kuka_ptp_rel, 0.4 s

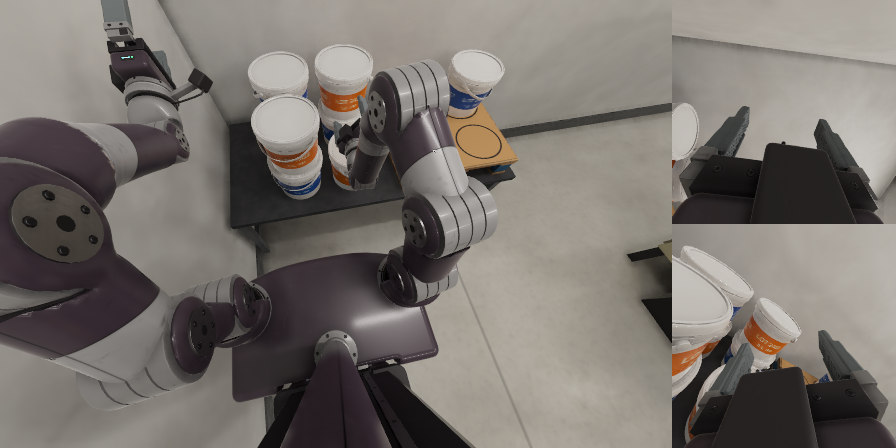R joints -9 14 42 116 13 -82 -52, 545 -160 423, 100 -6 0, -4 -64 76, 94. L joints 6 -17 30 117 0 -55 86, 527 237 675, 96 10 25, -24 -10 97, 94. Torso joints 548. Base. Camera -1 -11 900, 39 -8 -92, -19 -98 0

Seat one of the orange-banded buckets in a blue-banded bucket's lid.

R: PTP_REL {A1 0.16, A2 -0.06, A3 4.54, A4 2.39, A5 -11.66, A6 -9.01, A7 -10.00}
